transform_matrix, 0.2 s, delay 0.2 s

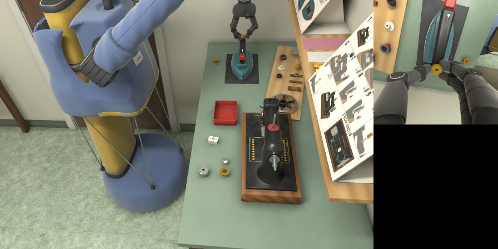R 596 295 936, 0 0 -100, -98 -21 0, 16, tips 0 -21 176, 15 18 177, -15 17 178. Base. Camera 702 -1211 1801, -21 68 -70, 97 21 -9
matrix: 0.209 -0.978 -0.005 0.596 -0.978 -0.209 0.000 0.295 -0.001 0.005 -1.000 0.936; gripper: 0.016; thumb: 0.000 -0.021 0.176; index: 0.015 0.018 0.177; middle: -0.015 0.017 0.178
base: 0.000 0.000 0.000

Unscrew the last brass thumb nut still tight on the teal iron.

matrix: 0.877 -0.480 -0.004 0.594 -0.480 -0.877 -0.003 0.297 -0.002 0.005 -1.000 0.936; gripper: 0.001; thumb: 0.000 -0.009 0.172; index: 0.015 0.009 0.174; middle: -0.015 0.011 0.175
